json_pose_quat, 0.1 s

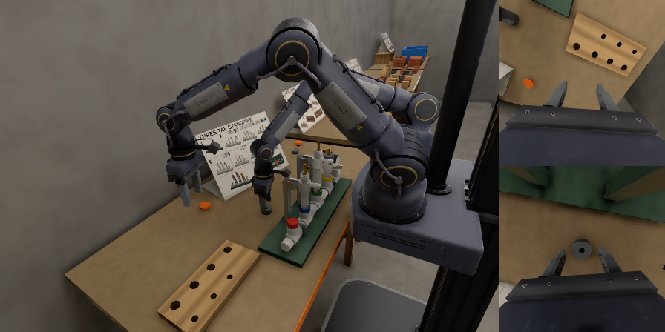R 475 122 41, 0 0 -100, -26 97 0, 64. L 522 419 241, 0 0 -100, -30 95 -1, 56. Base. Camera 19 824 628, 53 -72 -45, -83 -55 -9
{"right": {"position": [0.475, 0.122, 0.041], "rotation": [0.001, 0.130, -0.991, 0.001], "gripper": 0.064}, "left": {"position": [0.522, 0.419, 0.241], "rotation": [0.001, -0.152, 0.988, -0.003], "gripper": 0.056}, "base": [0.000, 0.000, 0.000]}

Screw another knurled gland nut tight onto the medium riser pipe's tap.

{"right": {"position": [0.475, 0.122, 0.020]}, "left": {"position": [0.522, 0.418, 0.241]}}
